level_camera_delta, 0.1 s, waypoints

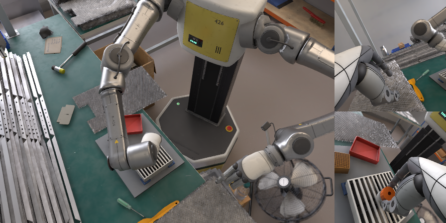R -47 953 479, -1 100 1, 23 0 97, 16, tips 15 28 134, 17 72 136, 7 48 68, -11 47 60. L 196 807 324, -52 85 -7, 70 47 54, 22, tips 14 -24 134, 17 -78 136, 7 -47 80, -11 -43 71. Base. Camera 1026, 2 82 58, 100 -2 0

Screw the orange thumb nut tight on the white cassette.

R498500500500605500485t501512498i502487497m500500500r500500500 L500500500500500500501t500500500i500500500m500500499r500500499 B501500500
